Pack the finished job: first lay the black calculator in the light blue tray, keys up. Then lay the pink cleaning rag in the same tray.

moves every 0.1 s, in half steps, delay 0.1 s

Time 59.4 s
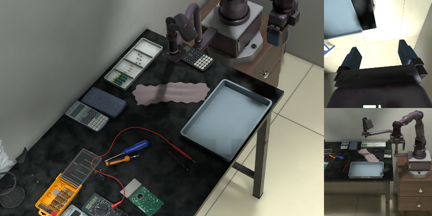C552 R570814562500600500559500581094e547774633

hold
R490510503502500502500
R476526507504502504500
R457548512504502508500
R437568516509502512500
R425582520511504515500
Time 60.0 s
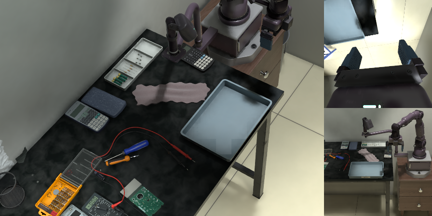C552 R563822564496600503559500580094e546773635

R419588523511504517500
R413588525511504517500
R413588527513504515500
R410582533511504513500
R408576539511502511500
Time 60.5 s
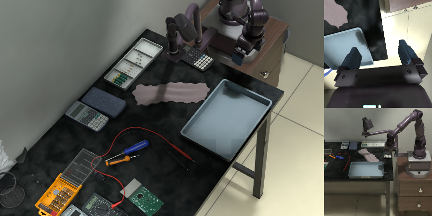C552 R540846571482597515563500578094e544773635

R406570543509502512500
R403562550507502510500
R403552556504502506500
R405542559502502504500
R417530555502500504500
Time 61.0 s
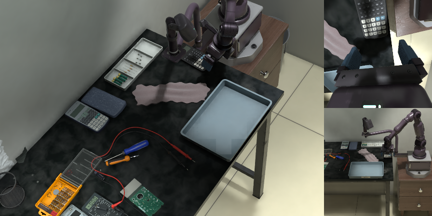C552 R517862583475595521564500577094e540773634

R436518544
R460510528
R481504513
R494500504
hold
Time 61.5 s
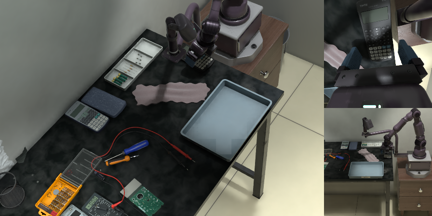C552 R502867593474594522564500577094e538773635

hold
R492506508500502500500e506500498
R483514519e508502496
R475522523
R473526526
R479528519500502500500
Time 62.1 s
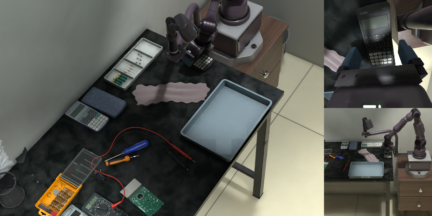C552 R499869596474594522564500576094e538773634

R489526513
R494516506
hold
hold
hold
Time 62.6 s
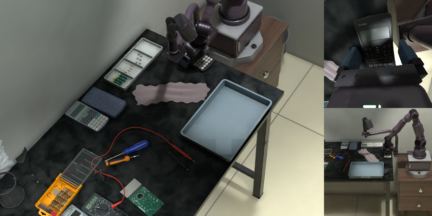C552 R496874599474594522565500576094e537774631

R500498498500500500466
hold
R500500500
hold
R504490496500498500500
R507470490500496500500
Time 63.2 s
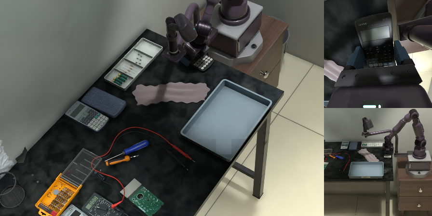C552 R496874599474594522565500576073e537774631

R514456465500484500500
R528454432500468500500
R539462410500454500500
R542474399500446500500
R544484397500442500500
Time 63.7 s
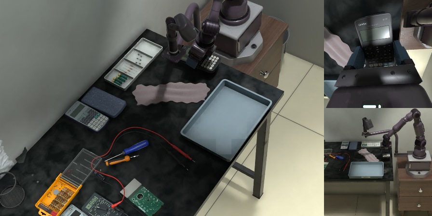C552 R502864586470594516547500588073e539773634

R544490399500440500500
R543496403498440500500
R541500406498442500500
R541500408498442500500
R541500408498442500500
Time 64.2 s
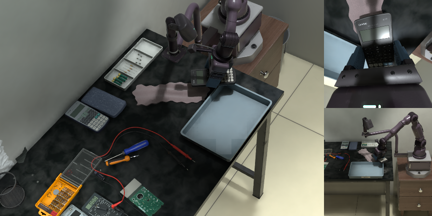C552 R512862562466594500499500600073e542777623

R541502410500442500500
R541502410500442500500
R541500410498440498500
R541500410498442498500
R535502420498448500500
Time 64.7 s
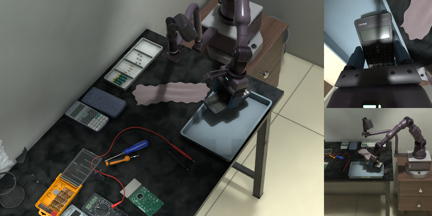C552 R524862535472594481443499582073e542784612

R528502436498458500500
R518500457498472500500
R509500477500488500500
R504500492500496500500
hold
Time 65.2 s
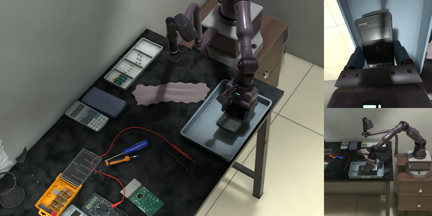C552 R531863520479594472419500559073e540791604

hold
hold
R498514502
R496530502
R496540502
R496540502
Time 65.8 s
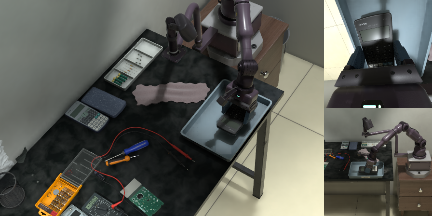C552 R531866520480594472419500559073e540791603

R498534502
R500524502
R500510500
R500502500
hold
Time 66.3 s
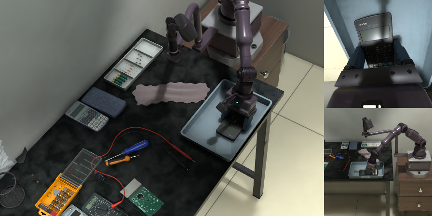C552 R530874520480594472419500559073e540794601

hold
R500500500500500500510
R500500500500500500509
hold
hold
R500490500
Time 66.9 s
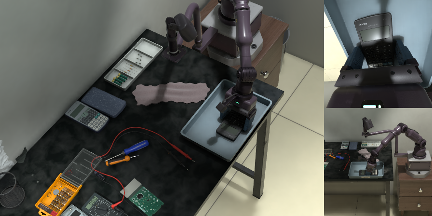C552 R530874520480594472419500559082e540794601

R500470500
R490450507500508500500
R471440520498518500500
R448450537496530502500
R425476554494544506500
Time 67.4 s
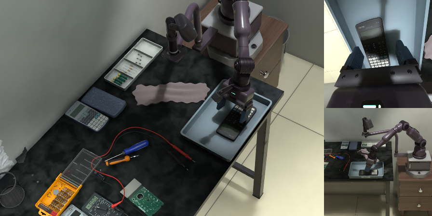C552 R526863523477594473425500566082e539790605

R411496563496552506500
R408502567496556506500
R404506572498556506500
R402510574498554504500e503492512
R404512574500550502500e504498504
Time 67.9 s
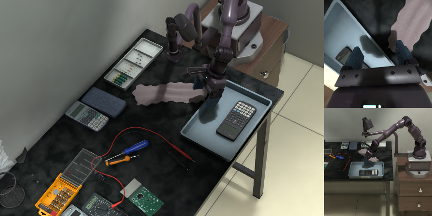C552 R502862541462591485465500594082e538783612

R414514567500546502500
R429514556502538502500
R448510541502528502500e496506492
R469506524500516500500e504504494
R488502509
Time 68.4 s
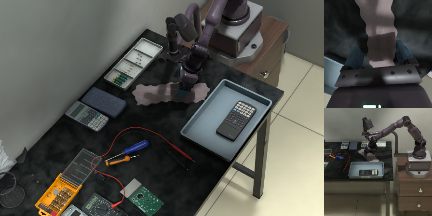C552 R483865556458591500499500600082e537784612

hold
hold
R486516501500502500468
R472532502500504500500e495520474
R470540502500504500500e498524468
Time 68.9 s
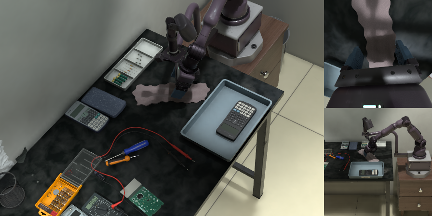C552 R480868557458591500502500600072e537784611

R480536501
R488524501
R496512500
hold
hold
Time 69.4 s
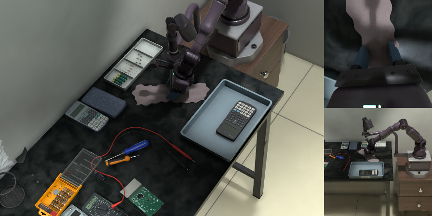C552 R476874557458591501503500600050e536789606

R500504500500500500490
R500504500500500500490
R500504502500500500490
R500504502500500500490
R500504500502500500490
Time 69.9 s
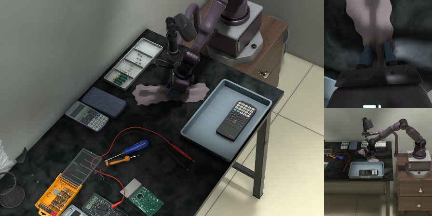C552 R476874557458591501503501600031e536789606

R500504500502502500490
R500504502500500500490
R500504502500500500490
R500504500500500500494
R500504500500500500494
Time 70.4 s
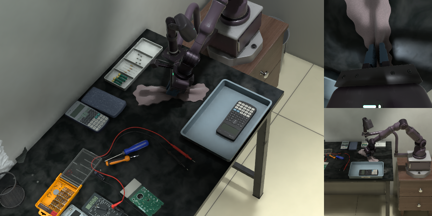C552 R476874557458591501503500600007e536789606

hold
hold
R504494498
R511476489500498502500
R531458474500488502500
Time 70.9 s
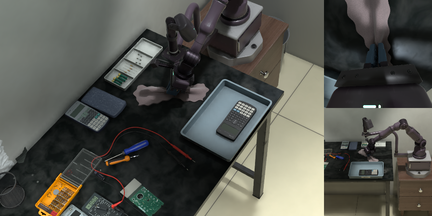C552 R477873557458591501503500600007e536789606

R554448455500472500500
R573448440500456500500
R584452427500446500500
R582452421500444500500
R577446415500446500500
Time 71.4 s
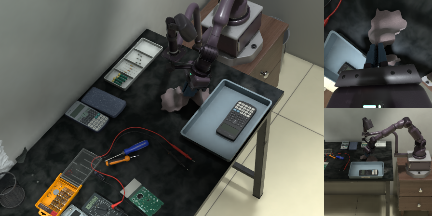C552 R492861544459591489473500596006e540785611

R569440412500448500500
R561436412500452500500
R550442423500458498500
R537454440500468498490
R524470461498480500500
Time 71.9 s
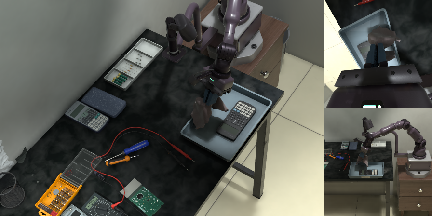C552 R510844520470591471431500572005e540788607

R511484479498490500500
R504496492
R500500498500498500500
hold
hold
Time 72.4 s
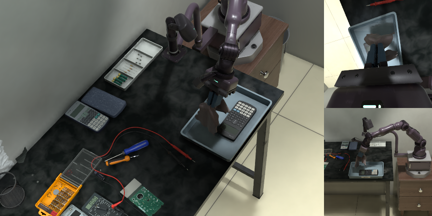C552 R513841515472591469426500567005e539790605

hold
hold
hold
hold
hold
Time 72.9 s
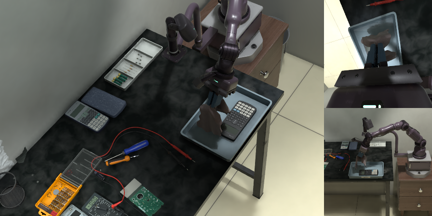C552 R513841515472591469426500567005e539790605

hold
hold
hold
hold
hold
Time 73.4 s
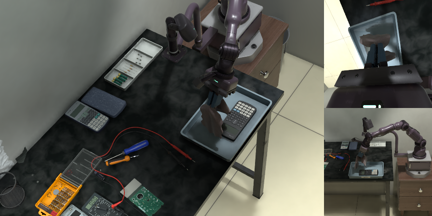C552 R513841515472591469426500567005e539790605

R500502500
R500518502500498500500
R498536504500496500500
R501558512500494500500
R507574526500492500500
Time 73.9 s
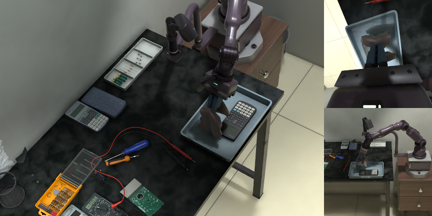C552 R512846516472591468424500566005e539790605

R516572543
R525560559
R528548563
R527542559
R523530547
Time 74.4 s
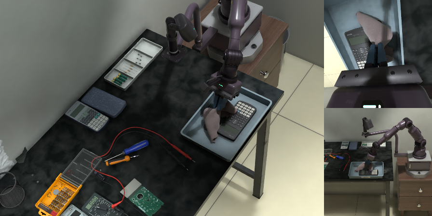C552 R517862528473591467423500563005e542785610

R518520533
R509510518
R504502506500498500500
hold
R500500500
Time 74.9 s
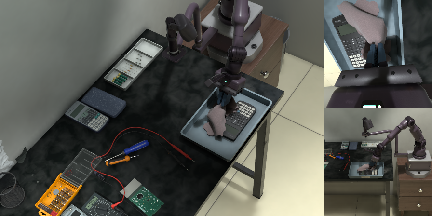C552 R521867536474591467422500563005e544782614

R500500500500500500533
hold
hold
hold
R500496500
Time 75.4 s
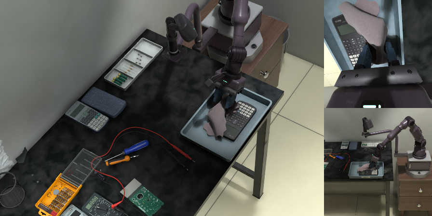C552 R521867536474591467422500563038e544782614

R500478500
R500454500
R504422502
R512398507
R527392514
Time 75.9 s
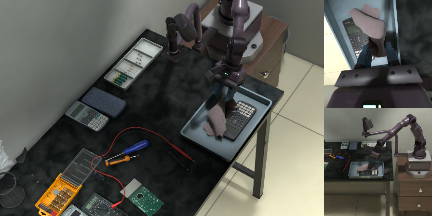C552 R522854536474591467422500563038e543780619

R535400520
R533424518
R525450515
R514476507
hold
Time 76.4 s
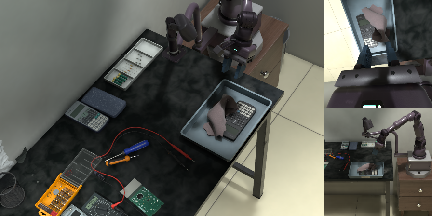C552 R529833540474590467422500563038e544774630

hold
hold
hold
hold
hold
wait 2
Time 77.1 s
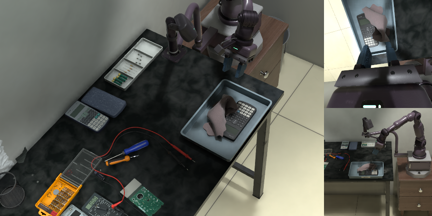C552 R530833540474591467422500563038e544774630

hold
hold
hold
hold
hold
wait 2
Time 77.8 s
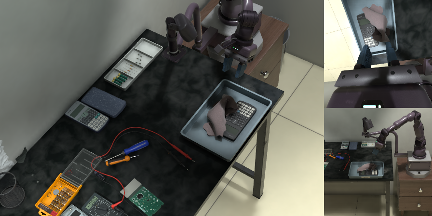C552 R530833540474591467422500563038e544774630

done
